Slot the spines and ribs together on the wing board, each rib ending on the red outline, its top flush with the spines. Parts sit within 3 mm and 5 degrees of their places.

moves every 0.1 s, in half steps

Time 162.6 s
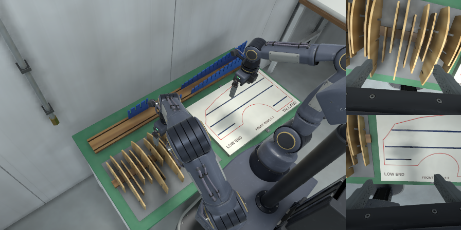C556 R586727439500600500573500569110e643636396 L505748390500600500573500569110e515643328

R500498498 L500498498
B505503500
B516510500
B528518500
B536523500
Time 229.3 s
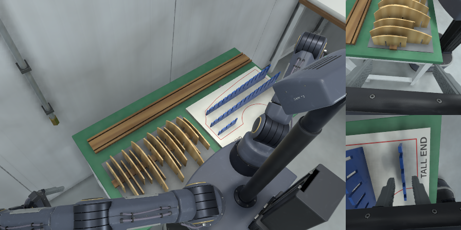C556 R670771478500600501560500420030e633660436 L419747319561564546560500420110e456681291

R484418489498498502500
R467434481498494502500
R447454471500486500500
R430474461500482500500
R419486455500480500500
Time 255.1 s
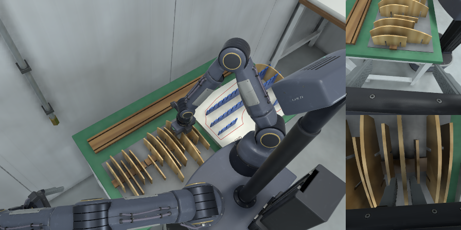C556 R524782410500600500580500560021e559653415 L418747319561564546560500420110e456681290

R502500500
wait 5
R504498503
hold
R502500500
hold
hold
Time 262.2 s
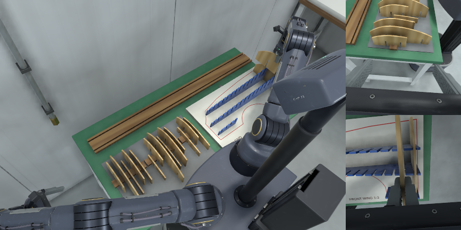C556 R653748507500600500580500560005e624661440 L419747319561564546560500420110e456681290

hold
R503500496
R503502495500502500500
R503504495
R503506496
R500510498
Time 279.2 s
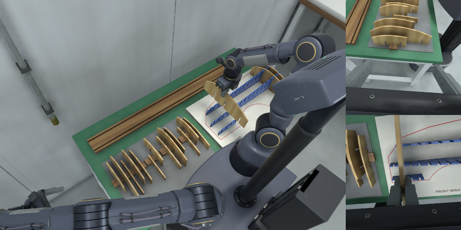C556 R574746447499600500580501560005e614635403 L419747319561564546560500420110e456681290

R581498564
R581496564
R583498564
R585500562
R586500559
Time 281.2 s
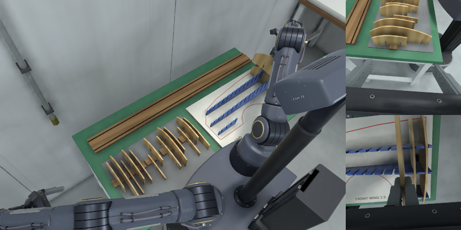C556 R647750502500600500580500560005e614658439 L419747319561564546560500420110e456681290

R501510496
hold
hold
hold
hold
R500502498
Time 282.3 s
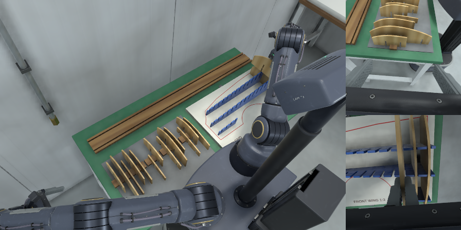C556 R647754501500600500580500560005e614658440 L419747319561564546560500420110e456681290

R500508498
R500510498
R500512498
R500510498
R500510498
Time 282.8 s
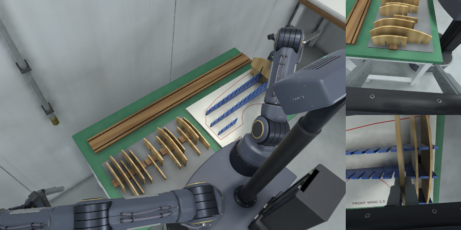C556 R646757501500600500580500560005e614660441 L419747319561564546560500420110e456681290

R502510500
R502510500
R502508500
R500508500
R500510498
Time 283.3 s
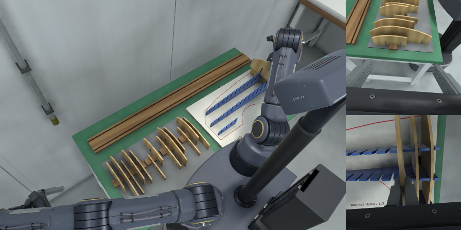C556 R646760501500600500580500560005e614661443 L419747319561564546560500420110e456681290

R502510498
R502508498
R502508500
R502508500
R500510500
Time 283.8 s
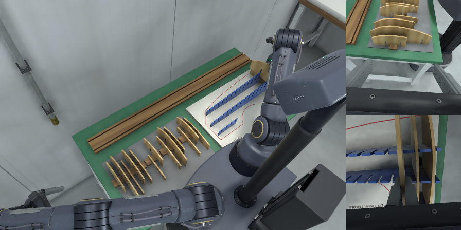C556 R647763502500600500580500560005e615662444 L419747319561564546560500420110e456681290

R500510498
R500510498
R500510498
R500508498
R500504498
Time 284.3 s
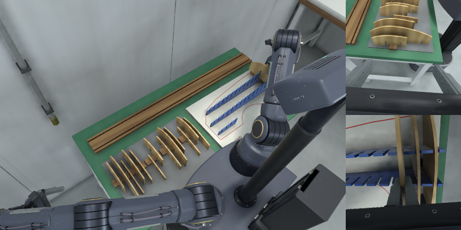C556 R646766502500600500580500560005e615664445 L419747319561564546560500420110e456681290

hold
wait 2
R500498498500500502500
hold
R502500498
R502502498
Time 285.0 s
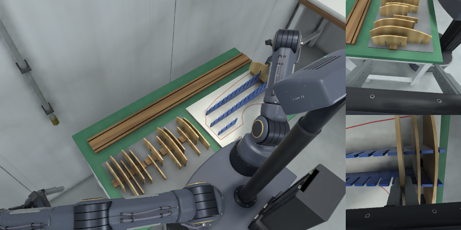C556 R646766502499600500580501560005e615664445 L419747319561564546560500420110e456681290

R502506498
R502508498
R502510498
R500510500
R500508500
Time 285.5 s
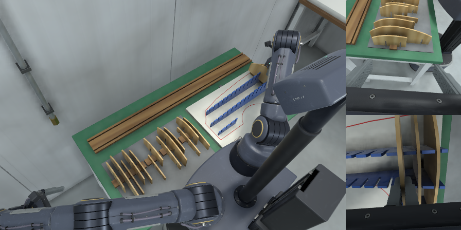C556 R647769502499600499580501560005e615665446 L419747319561564546560500420110e456681290

R500508500e493506507
R502508500
R502510502
R502510502
R502508500
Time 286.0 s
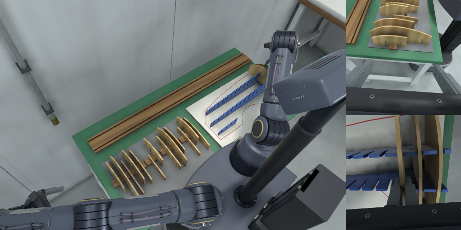C556 R647772502499600499580501560005e614667448 L419747319561564546560500420110e456681290

R502508500
R500510500
R500510500
R500510500
R500510500
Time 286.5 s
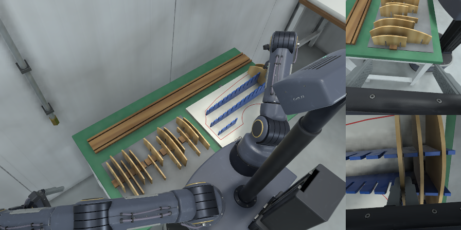C556 R647774502499600499580501560005e615669449 L419747319561564546560500420110e456681290

R500510500
R500510500
R500510498
R500510498
R498510500
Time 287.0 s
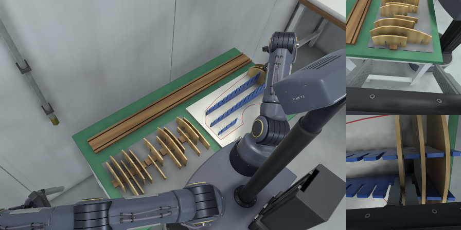C556 R647778502499600500580501560005e615670449 L419747319561564546560500420110e456681291

R498508500
R498508500
R500506498
R500504498
R500504498
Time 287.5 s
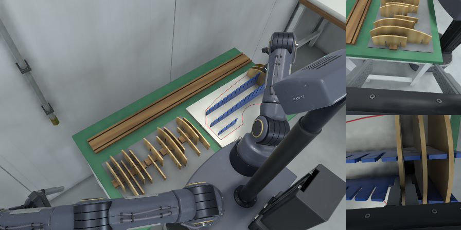C556 R647779501500600500580501560005e615671450 L419747319561564546560500420110e456681291

R500504500
R500504500
R500504500
R500504500
R498506498
hold
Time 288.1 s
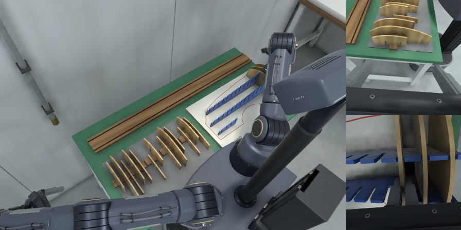C556 R647780501500600499580501560005e615672451 L419747319561564546560500420110e456681290

hold
hold
R502500500500500500500
hold
hold
hold
R502498498
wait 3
R500500498500500500514
R500500498500500500510
hold
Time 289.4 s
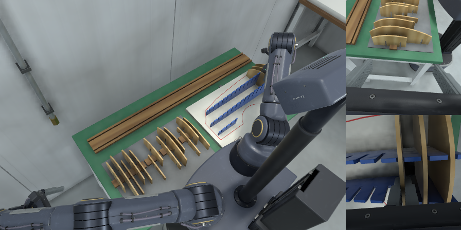C556 R646780501500600500580500560012e615672450 L419747319561564546560500420110e456681290

hold
R502496498
R500488498502500502500
R500476498
R500458498
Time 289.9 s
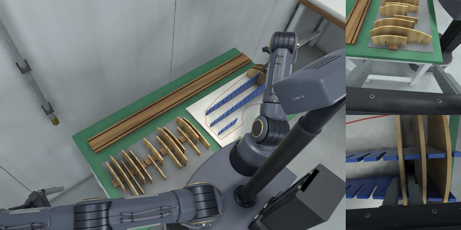C556 R646776501499600500580501560015e615670449 L419747319561564546560500420110e456681290

R497446495
R481450484
R462460468500498500504
R441478451
R427492440
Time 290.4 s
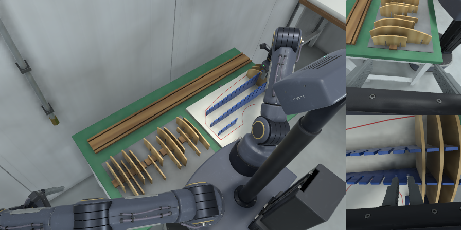C556 R636767493499600501580500561015e611658441 L419747319561564546560500420110e456681290

R420498434
R416500432
R418504434
R417506438e466472466
R417504438
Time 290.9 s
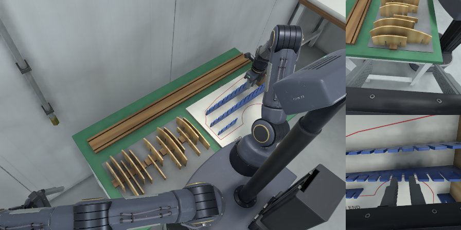C556 R613767476499600501580500561019e604648430 L419747319561564546560500420110e456681290

R419502438498500502503
R418500434
R422500435500500500500
R418502434
R419504438500500500503
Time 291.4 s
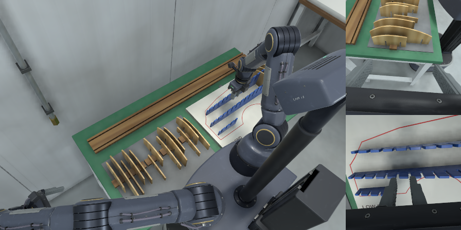C556 R590768459499600500580500561023e596642420 L419747319561564546560500420110e456681290

R419504438498500502496
R421500437e452492466
R422498435e449492459
R421498439500500500506e453494460
R422502441
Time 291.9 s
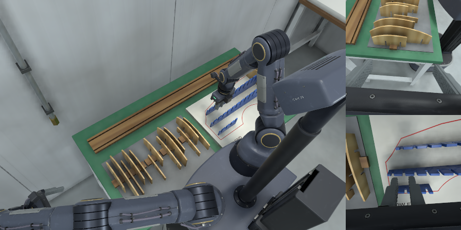C556 R568768442500600500580500560018e583640410 L418747319561564546560500420110e456681290

R420504441
R417504438
R415500438
R415500436500500502500
R420502434
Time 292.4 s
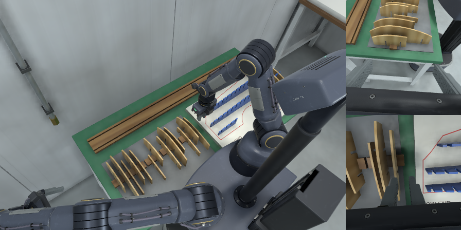C556 R545769425500600500580500560019e569641398 L418747319561564546560500420110e456681290

R420500430
R420498430
R420498432e460516439
R421498439500500502504
R420498441
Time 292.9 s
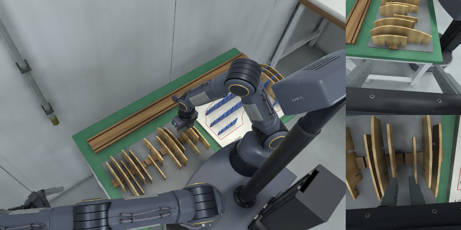C556 R522769407499600500580500560019e558644381 L418747319561564546560500420110e456681290

R418496440
R413496435
R415498436
R417500438
R419502438e465540454
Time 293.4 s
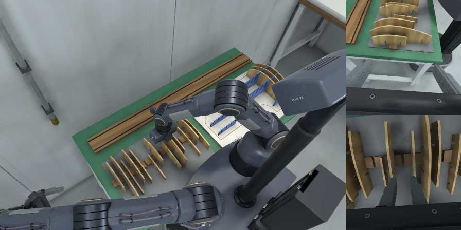C556 R498769390499600500580500560023e549652368 L418747319561564546560500420110e456681290

R422502435
R424500433500500500503
R424498433
R424498435
R420496432
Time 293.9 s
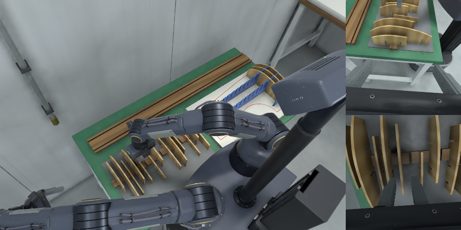C556 R477769372500600501580500560026e540664358 L418747319561564546560500420110e456681291

R422496435500500502496
R426504444
R434516456
R457536471498500502506e469562494
R479550483
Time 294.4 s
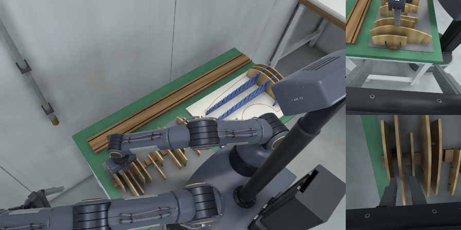C556 R460774360500600500580500560022e531680354 L418747319561564546560500420110e456681291

R493552494
R500546502
R501536504
R502528502
R500514500
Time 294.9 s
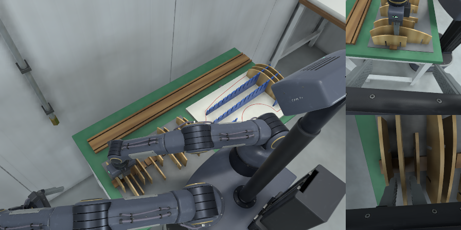C556 R459785360499600500580501560022e528688354 L418747319561564546560500420110e456681291

hold
hold
R504498501500500500495
R504498503
R501498504500500500491
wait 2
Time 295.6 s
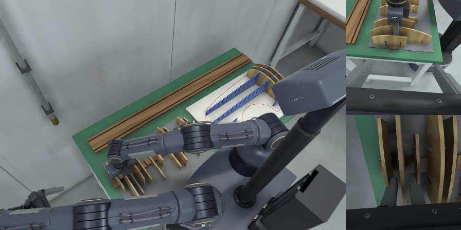C556 R458785360499600500580501560013e528688355 L418747319561564546560500420110e456681290

R504500501
R504500501500500500487
hold
hold
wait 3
R504486499
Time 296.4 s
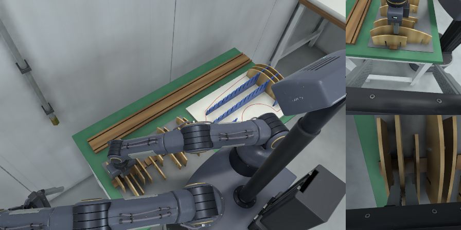C556 R459785360500600500580501560005e528688355 L418747319561564546560500420110e456681290

R504472499
R504456499
R506446499
R504430501
R505420503
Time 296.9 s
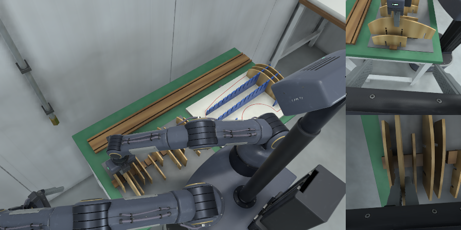C556 R459773360500600500580501560005e531681355 L418747319561564546560500420110e456681291

R509414506
R520418510e527454497
R541434527
R564452544
R580466559
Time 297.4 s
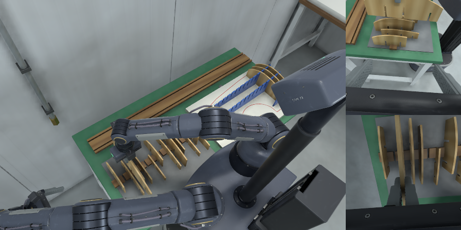C556 R467755366499600500580501560005e540665356 L418747319561564546560500420110e456681290

R585472564
R585478564
R587480565
R585484564e547456522
R584486566
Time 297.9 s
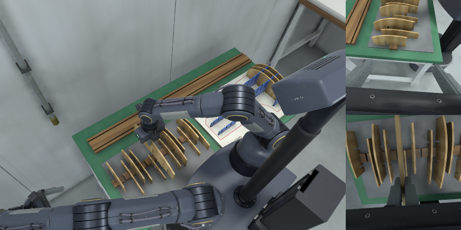C556 R490749383499600499580501560005e554649363 L418747319561564546560500420110e456681290

R584488568
R587492571
R588498567
R589500565
R591498564e545478532
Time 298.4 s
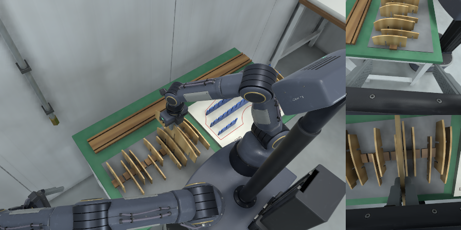C556 R513748402499600499580501560005e567639373 L418747319561564546560500420110e456681290

R591496564
R589496561
R584496558
R585496562
R586498567
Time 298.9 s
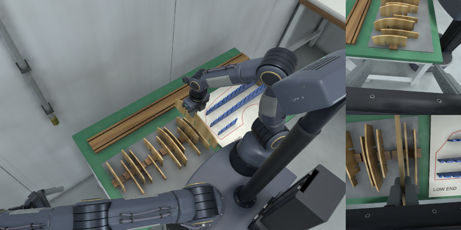C556 R537747419499600499580501560005e581634384 L418747319561564546560500420110e456681290

R585500564
R587500563
R589502561e541496529
R589502561
R591500564
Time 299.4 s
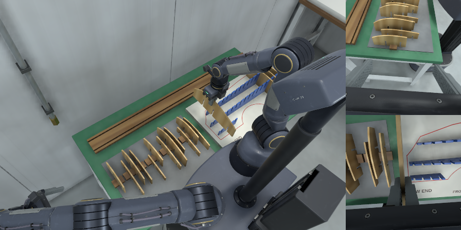C556 R559748436498600500581502559006e595633393 L418747319561564546560500420110e456681290

R593500562
R589500561
R587500563
R586498569
R586500567
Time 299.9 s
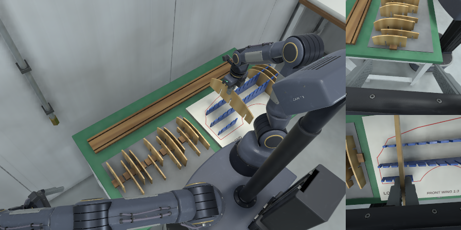C556 R583748453499600499580501560005e604634402 L418747319561564546560500420110e456681290

R589500565
R587500563
R586500567
R582498568e482520549
R582496570e483524554
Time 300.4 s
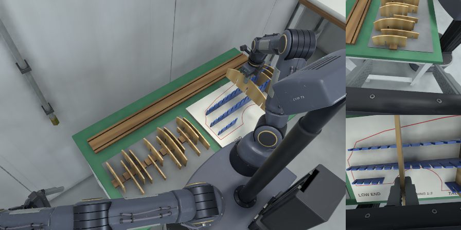C556 R606748471499600499580501560005e603638413 L419747319561564546560500420110e456681290

R585494573e492528558
R588496569e500532559
R585498562e504536558
R578498559
R567500553
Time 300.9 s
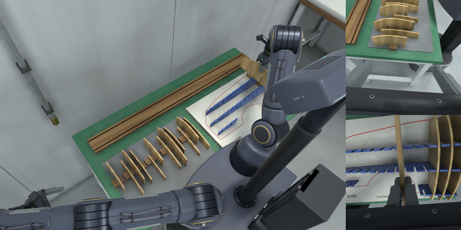C556 R628748489499600499580501560005e603647428 L419747319561564546560500420110e456681290

R560502545
R552506535
R536514522
R524522511
R512522502
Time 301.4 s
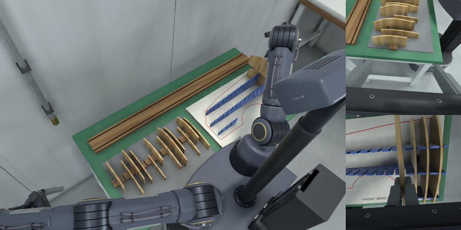C556 R640751497499600499580501560005e606655438 L419747319561564546560500420110e456681290

R506518499
R502510498
R500504498
hold
hold
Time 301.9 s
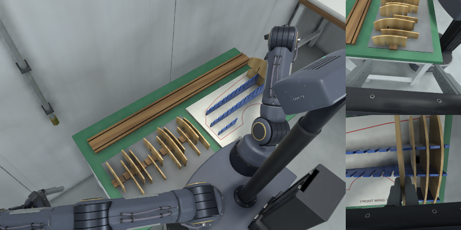C556 R640754497500600500580501560005e607656439 L419747319561564546560500420110e456681290

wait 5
R501500496
R500502492498500498500
R500504492
R501508494
R503510496
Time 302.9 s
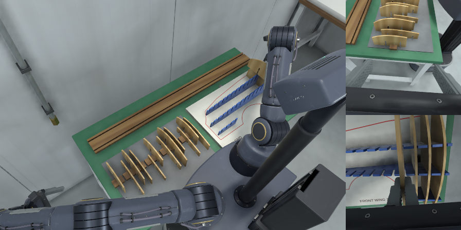C556 R640756496501600499580500560005e606656439 L419747319561564546560500420110e456681290

R500512500
R500512500
R500510500
R500508498
R502510498
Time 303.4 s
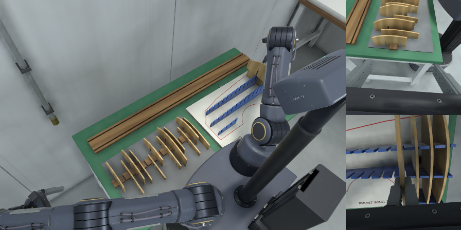C556 R640759496501600499580500560005e606657440 L419747319561564546560500420110e456681290

R502510498
R502510500
R502510500
R502510498
R502508498
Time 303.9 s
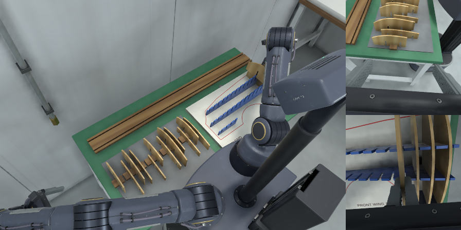C556 R640762496501600499580500560005e606659442 L419747319561564546560500420110e456681290

R500508500
R500510500
R500510498
R502510498
R502510498
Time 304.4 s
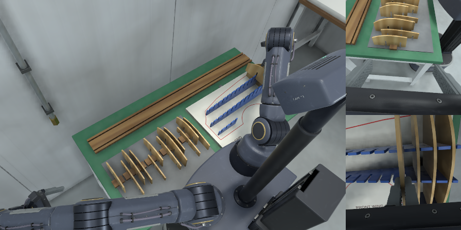C556 R640765496501600499580500560005e606660443 L419747319561564546560500420110e456681290

R502510498
R502510498
R502508498
R500506498
hold
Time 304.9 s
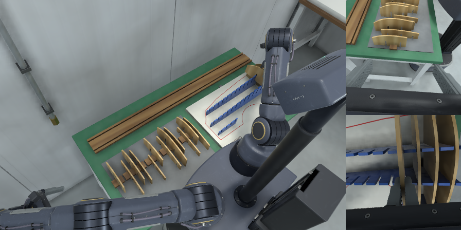C556 R640768496501600499580500560005e607662444 L419747319561564546560500420110e456681290

hold
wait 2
R502500500498500500500
R502504500e490508508
R502508498
R500510498
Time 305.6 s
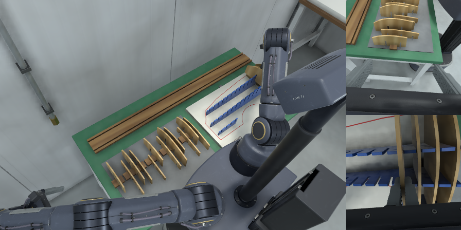C556 R640769496501600498580501560005e605663445 L419747319561564546560500420110e456681290

R502510498
R502508498
R502510498
R500512498
R502510498
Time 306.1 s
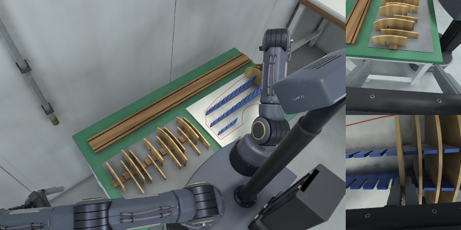C556 R640772496501600498580500560005e606664446 L419747319561564546560500420110e456681290

R502508498
R502508498
R500510500
R500510500
R500510498
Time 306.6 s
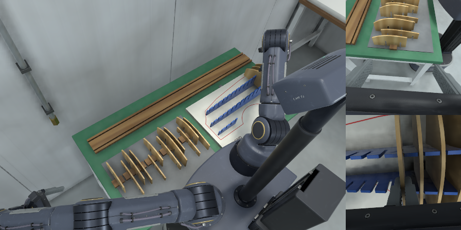C556 R640775496501600498580501560005e606666448 L419747319561564546560500420110e456681290

R500510498
R500510498
R502510498
R502510498
R502510498
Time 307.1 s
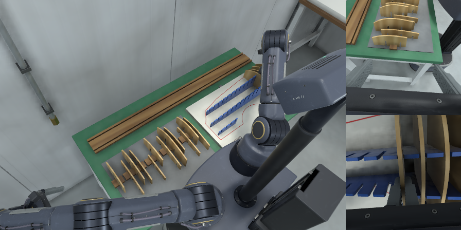C556 R640778496501600498580501560005e606668449 L419747319561564546560500420110e456681290

R500510498
R502510498
R502508498
R500504500
R500502500
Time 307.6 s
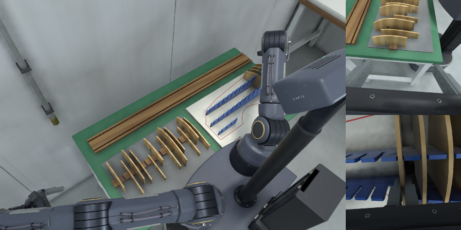C556 R640780496501600498580501560005e607669450 L419747319561564546560500420110e456681290

R500502500
R500504498
R500504498
R500504498
R500504498
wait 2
R502500500
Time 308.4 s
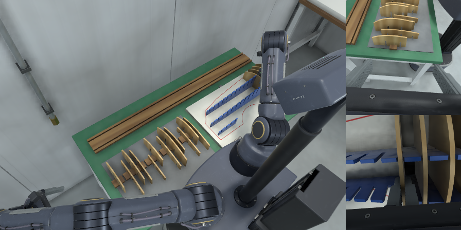C556 R640781496501600498580500560005e607670450 L419747319561564546560500420110e456681290

hold
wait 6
R500500498500500500514
R500500498500500500510
hold
hold
